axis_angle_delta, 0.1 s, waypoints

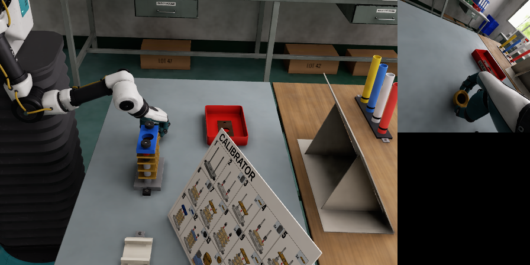R 463 -166 825, 0 0 -100, 83 56 0, 37, tips 15 20 124, 23 72 125, 6 72 125, -10 40 62, -21 39 56. Base. Camera 498 -1347 1683, 8 81 -58, 100 -8 3

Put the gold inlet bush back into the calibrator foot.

position: 0.0 0.0 0.1; rotation: 0.42 -0.62 -0.67 0.4; gripper: 2.3; thumb: 0.0 0.9 -0.2; index: 0.0 -0.5 -0.1; middle: 0.0 -0.5 -0.2; ring: 0.0 0.0 -0.4; little: 0.0 0.1 -0.3
base: 0.0 0.0 0.1
